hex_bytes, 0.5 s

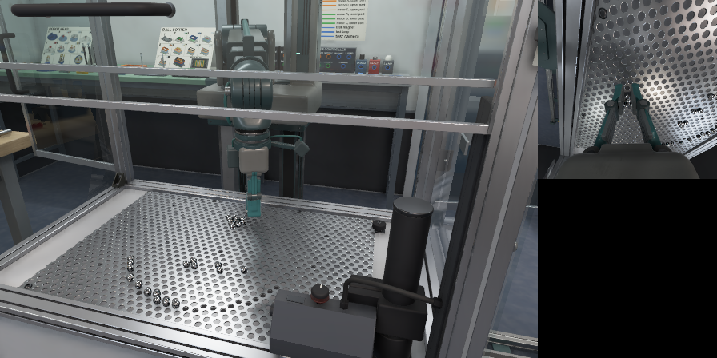R -32 347 670, 0 100 0, 14 0 -99, 11. Camera 382, 0 39 92, 100 0 0

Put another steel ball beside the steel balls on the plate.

80280088A800800800E7D
